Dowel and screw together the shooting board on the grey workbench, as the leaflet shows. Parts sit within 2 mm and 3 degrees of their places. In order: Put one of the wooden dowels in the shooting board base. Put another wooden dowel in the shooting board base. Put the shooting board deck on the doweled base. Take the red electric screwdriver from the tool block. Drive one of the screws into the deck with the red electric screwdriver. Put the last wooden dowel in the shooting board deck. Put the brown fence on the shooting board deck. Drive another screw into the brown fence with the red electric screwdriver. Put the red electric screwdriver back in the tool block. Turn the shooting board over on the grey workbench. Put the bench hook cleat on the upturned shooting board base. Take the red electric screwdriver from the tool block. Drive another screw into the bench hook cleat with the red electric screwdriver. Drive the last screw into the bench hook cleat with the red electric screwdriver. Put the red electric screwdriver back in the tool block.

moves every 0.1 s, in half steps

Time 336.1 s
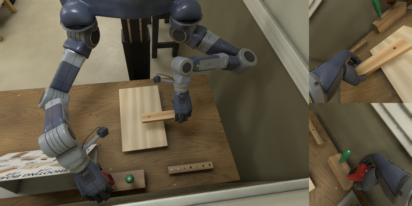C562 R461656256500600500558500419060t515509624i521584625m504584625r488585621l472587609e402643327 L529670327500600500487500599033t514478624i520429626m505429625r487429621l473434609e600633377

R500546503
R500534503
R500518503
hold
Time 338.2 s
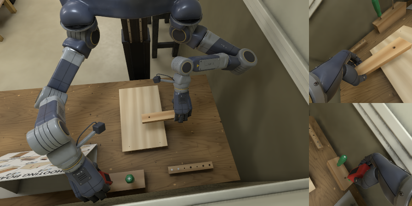C562 R461642255500600500558500419035t517522624i520573625m504572625r488571621l472569609e403636324 L529670327500600500487500599033t515478624i520429626m505429625r487429621l473434609e600633377

R500480503e499484496
Re496490498
L500498503
hold
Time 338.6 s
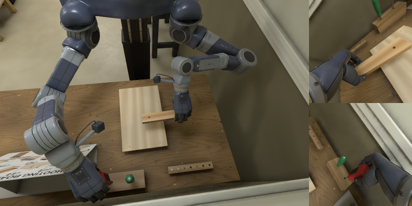C562 R461641255500600500558500419035t517522624i520573626m504572625r488570621l472569609e403634323 L529670327500600500487500599033t515478624i520429626m505429625r487429621l473434609e600633377

R500500503
R500518503
R500538503t502544480
R498546501
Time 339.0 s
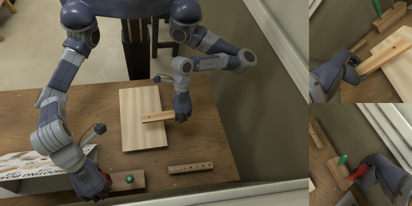C562 R462647255500600500558500419035t516522624i520573626m504572625r488570621l472569609e403637324 L529670327500600500487500599033t515478624i520429626m505429625r487429621l473434609e600633377

R497544503
R497538503
R500528503
R500514503
